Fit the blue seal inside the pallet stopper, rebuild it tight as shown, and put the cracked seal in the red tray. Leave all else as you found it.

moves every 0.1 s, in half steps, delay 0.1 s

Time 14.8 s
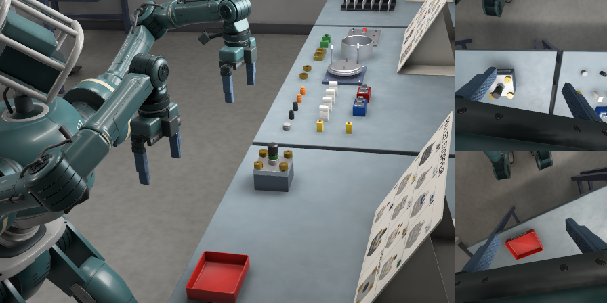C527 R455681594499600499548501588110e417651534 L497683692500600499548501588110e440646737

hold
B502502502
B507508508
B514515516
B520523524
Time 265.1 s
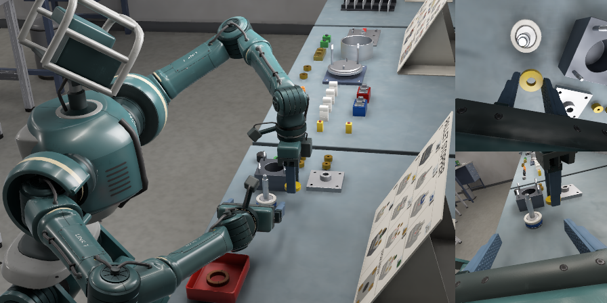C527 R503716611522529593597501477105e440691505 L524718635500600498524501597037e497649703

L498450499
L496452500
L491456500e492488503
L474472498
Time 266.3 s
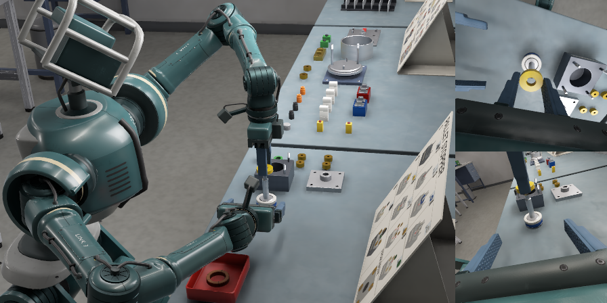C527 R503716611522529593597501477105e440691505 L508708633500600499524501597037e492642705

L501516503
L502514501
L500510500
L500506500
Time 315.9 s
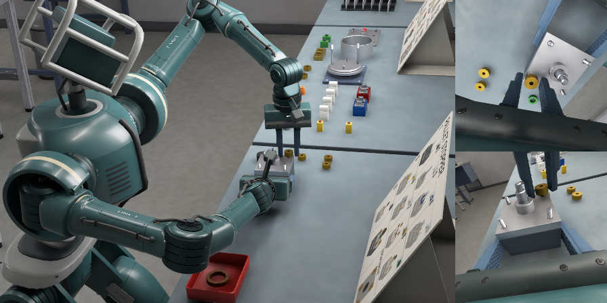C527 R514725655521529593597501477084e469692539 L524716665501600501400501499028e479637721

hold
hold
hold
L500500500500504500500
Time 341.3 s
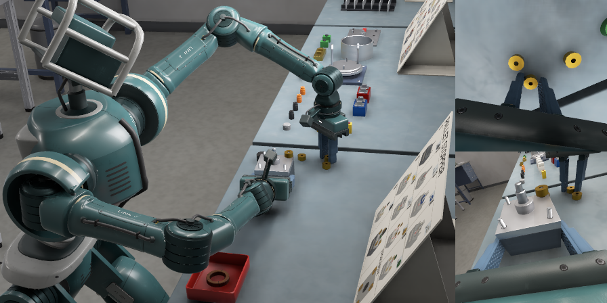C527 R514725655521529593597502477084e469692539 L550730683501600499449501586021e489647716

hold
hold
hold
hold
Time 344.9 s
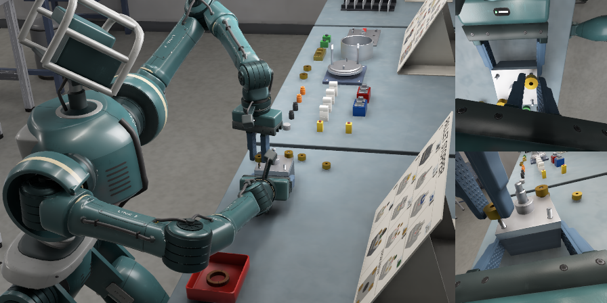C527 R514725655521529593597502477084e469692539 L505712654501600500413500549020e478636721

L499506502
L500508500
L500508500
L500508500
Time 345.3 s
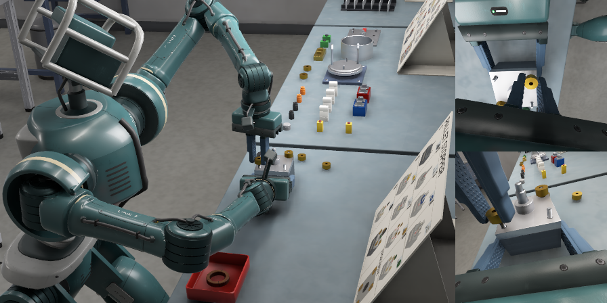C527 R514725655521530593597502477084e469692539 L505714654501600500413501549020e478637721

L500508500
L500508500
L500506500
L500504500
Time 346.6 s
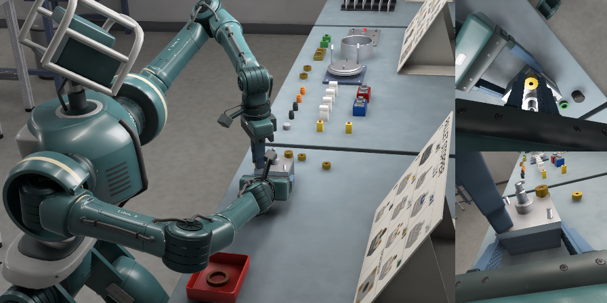C527 R514725655521529593597502477084e469692539 L505715655500600499495501600020e481643723

L500506500500614500500e511528510
L500506500500616500500
L500504500499616502500
L500506500499616502500
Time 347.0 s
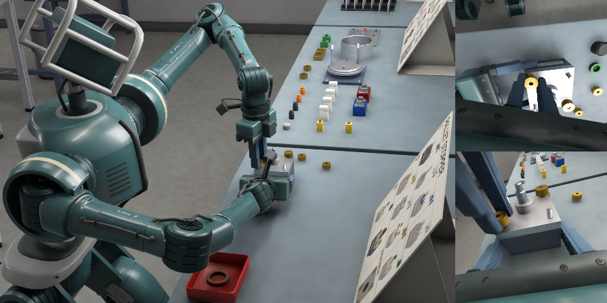C527 R514725655521530593597502477084e469692539 L505715655500600499573501568020e483648725

L500506500500616500500e510522507
L500506500500616500500
L500504500500616500500
L500504500500614500500e502504501
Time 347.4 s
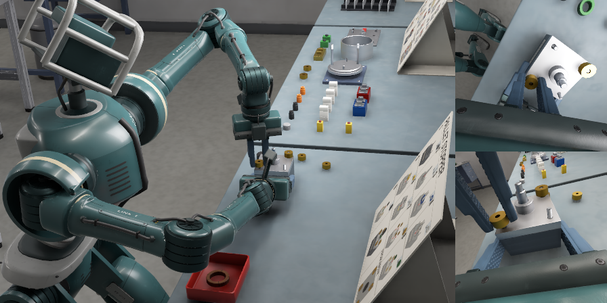C527 R514725655521529593597501477084e469692539 L506715655499600500599501488020e485651726

L500504500500614500500
L500504500500616500500
L500504500500616500500e500500500
L500504500500616500500
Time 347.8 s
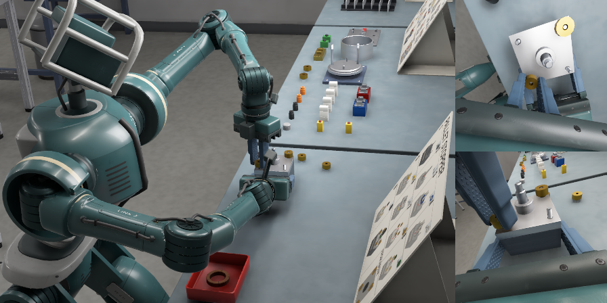C527 R514725655521530593597501477084e469692539 L507715654499600500555501417020e485651726

L500504500500616500500
L499504502500616500500e498496499
L499504502500616500500
L499504502500614500500
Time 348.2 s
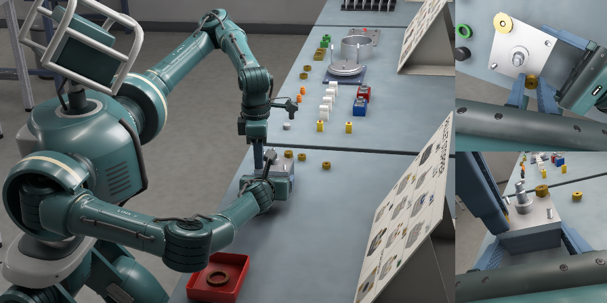C527 R514725655521529593597501477084e469692539 L506716654500600501471501404020e485651726

L499504502500612500500
L499504502500592500500
L499504502500566500500
L499504502500536500500
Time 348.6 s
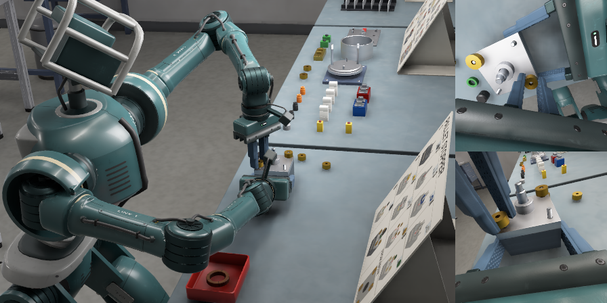C527 R514725655521529593597501477084e469692539 L505716653501600500417501444020e485653727

hold
hold
L499504502500500500515
L499504502502500501508
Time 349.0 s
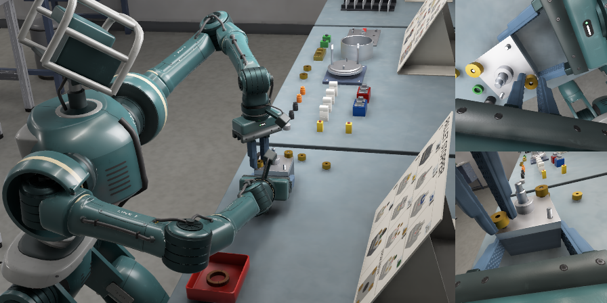C527 R514725655521529593597502477084e469692539 L505716654501600501414501448024e485653727

L500504500
hold
L500500500498496499500
L500498500498476499500e499504502
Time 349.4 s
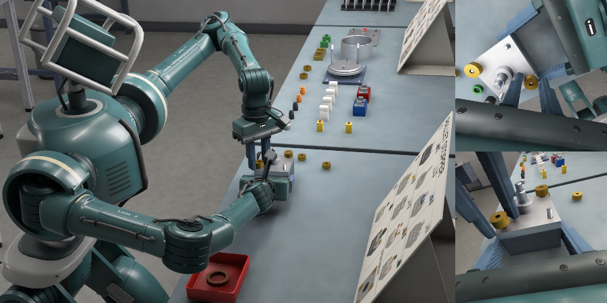C527 R514725655521529593597502477084e469692539 L505716654500600501415501447028e485653727

L500498500500452500500
L500500500500422500500
L500500500500398500500
L500500500502388501500e496488496
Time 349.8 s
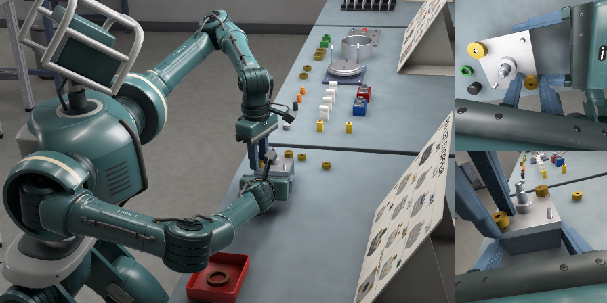C527 R514725656521529593597501477084e469692539 L506716654500600501456501410028e485651726

L500500500500386500500
L500500500500384500500
L500498500500386500500
L500500500500386500500e496484494
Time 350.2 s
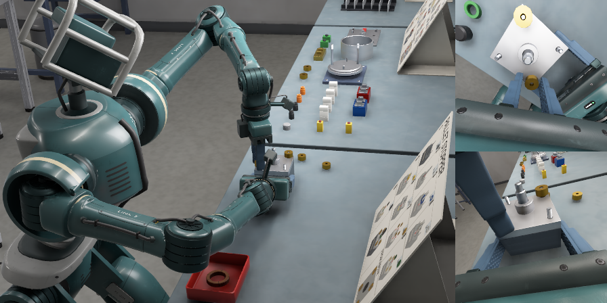C527 R514725656521529593597501477084e469692539 L506716654499600500541501409028e483647725

L500500500502386501500
L500500500500386500500
L500500500500386500500
L498500499500386500500e491482491
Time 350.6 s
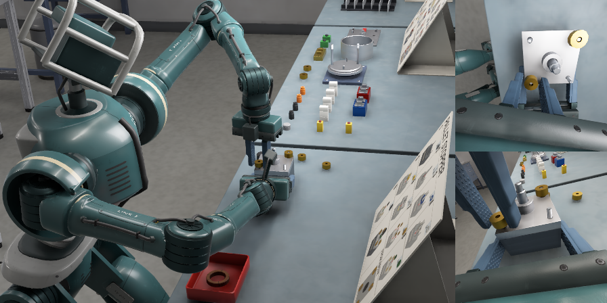C527 R514725655521529593597502477084e469692539 L506716655499600500596501473028e481643724

L500500500500386500500
L500500500500386500500
L500500500500388500500
L500500500500386500500e490478488
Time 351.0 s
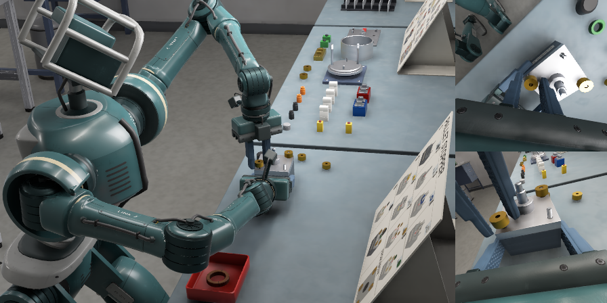C527 R514725655521529593597502477084e469692539 L506716655500600499583501556028e479638721

L500500500500386500500e497492496
L500500500500386500500e502502501
L500500500500386500500e500500500
L500498500500386500500e498498499
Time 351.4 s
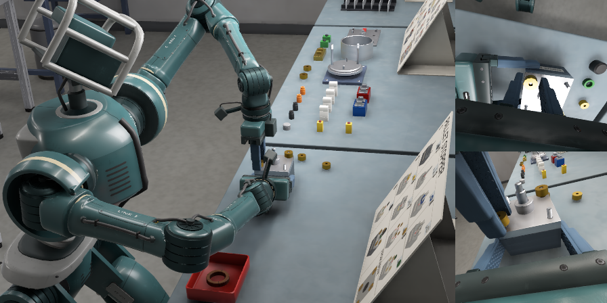C527 R514725655521530593597501477084e469692539 L505716655500600499510501599028e479636720

L500498500500386500500e498496499
L500500500500386500500e501502503
L500500500500390500500e498498499
L500500500500410500500e499502502
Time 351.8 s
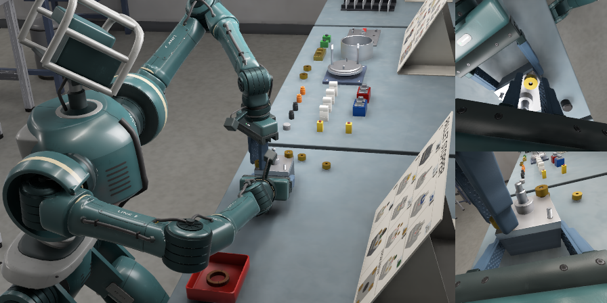C527 R514725655521529593597502477084e469692539 L505716655501600500431501573028e478636720

L500500500500436500500e504508506
L500500500500464500500
L500500500498488499472
hold
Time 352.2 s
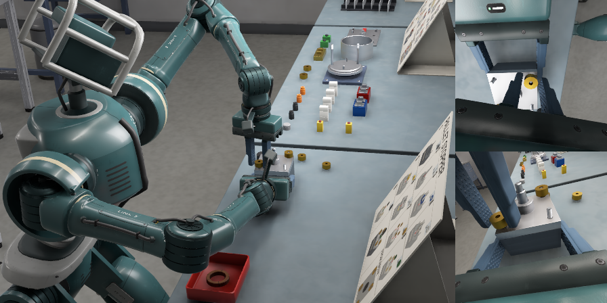C527 R514725655521529593597502477084e469692539 L505716654501600500412501548028e479637721

hold
L498500499
L498500499502504501500
L498500499502524501500
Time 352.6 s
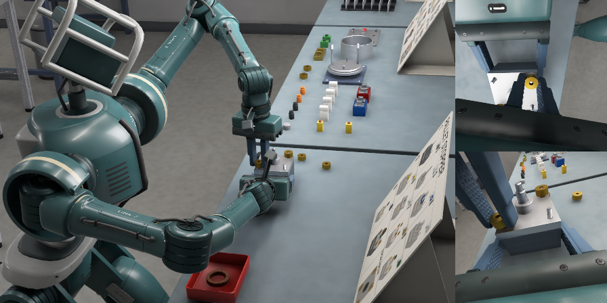C527 R514725656521529593597502477084e469692539 L505716654501600500413501549020e479637721

L498500499500550500500
L498500499500580500500
L498500499500604500500e513528513
L498500499500614500500
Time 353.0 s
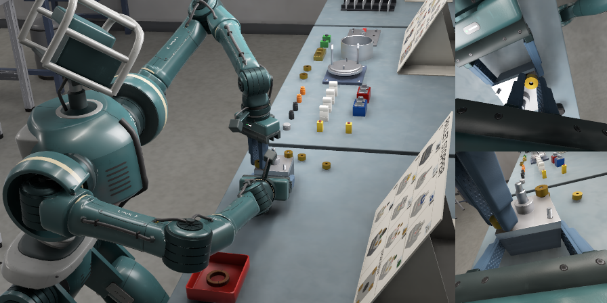C527 R514725655521529593597501477084e469692539 L505716655501600499453501588020e480641723

L498500499500616500500
L498498499500616500500
L497500501500616500500e509526509
L497500501500616500500
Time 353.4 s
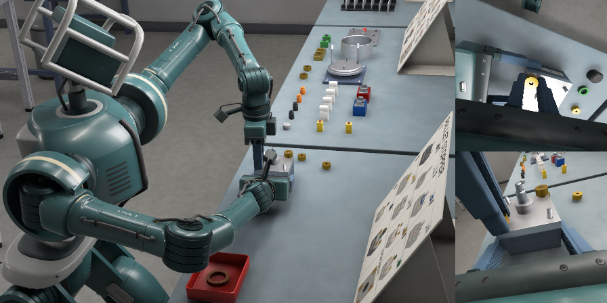C527 R514725655521529593597501477084e469692539 L505716655500600499537501593020e482646725

L499500502502616501500
L499500502502616501500e509520505
L499500502500614500500
L499500502500612500500
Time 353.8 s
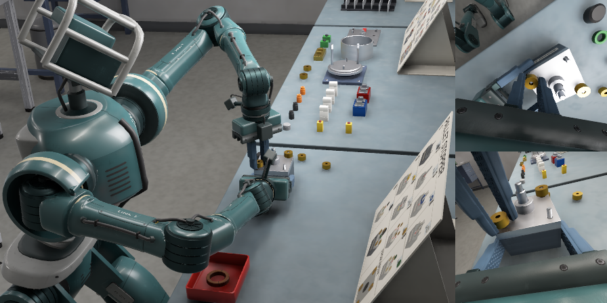C527 R514725656521529593597502477084e469692539 L506716655499600499595501531020e484650726

L499500502502616501500e507516504
L501500503502614501500e504506502
L501500503500616500500
L501500503501614498500
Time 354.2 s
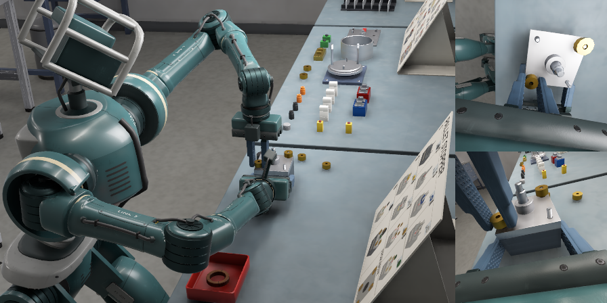C527 R514725656521529593597501477084e469692539 L506716655499600500584501446020e485652726

L502500501501612498500e499494497
L502500501500614500500
L502500501500614500500
L502500501501614498500e498496499
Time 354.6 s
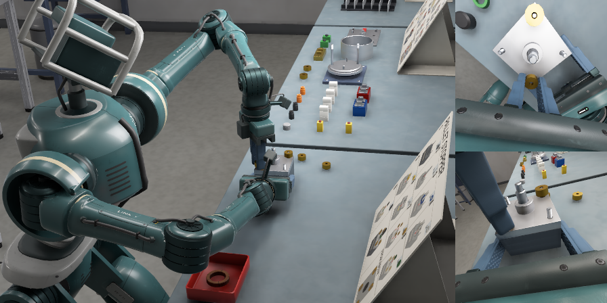C527 R514725656521529593597502477084e469692539 L506716654499600501514501401020e485652726

L502500501500614500500
L503500499500614500500
L503500499500612500500
L501500498500592500500
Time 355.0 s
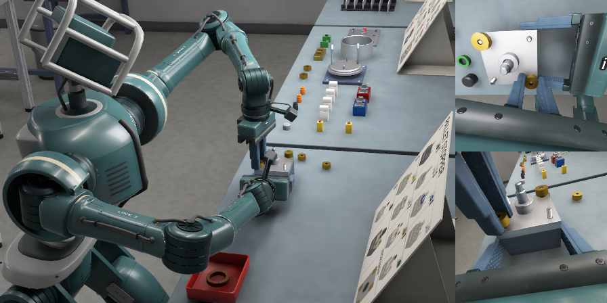C527 R514725656521529593597502477084e469692539 L506716654500600501433501425020e485653726

L501500498498564499500
L501500498498534499500
hold
hold
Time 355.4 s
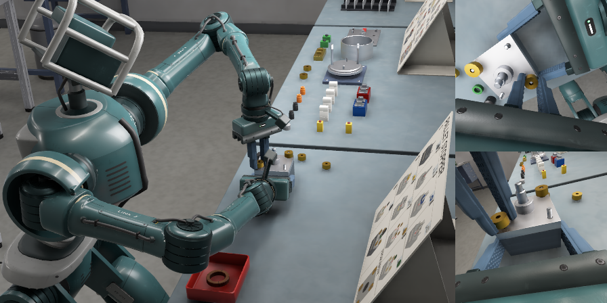C527 R514725655521529593597502477084e469692539 L505716654501600501414501449020e486653726

L501500498500500500514
L501500498500500500508
hold
hold
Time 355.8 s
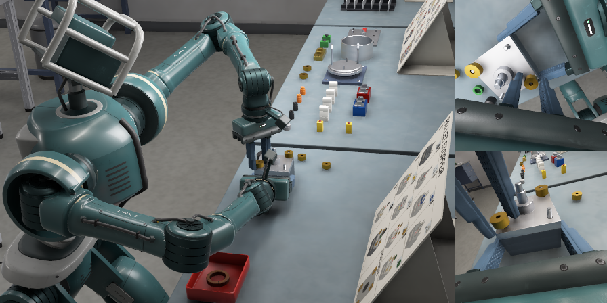C527 R514725655521529593597502477084e469692539 L505716653501600501414501449028e486653726

L500500500500496500500
L500500500500476500500
L500500500500450500500
L500500500500420500500e496494500
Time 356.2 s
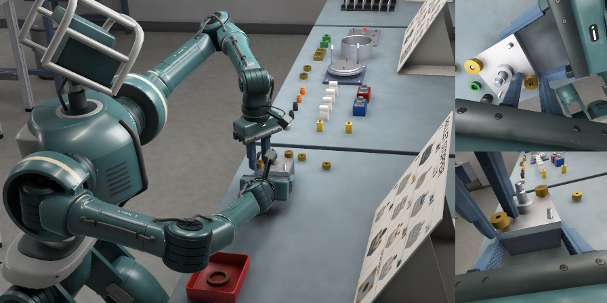C527 R514725655521529593597502477084e469692539 L506716653500600501425501433028e485652726

L499500502500396500500
L500500500500388500500
L500498500500386500500e496484496
L500500500500386500500
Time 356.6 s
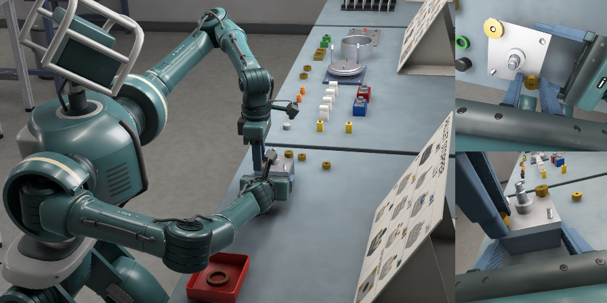C527 R514725655521529593597502477084e469692539 L507716654499600501498501400028e484649726

L500500500500386500500
L498500499500386500500e494484495
L498500499500386500500
L500500500500386500500
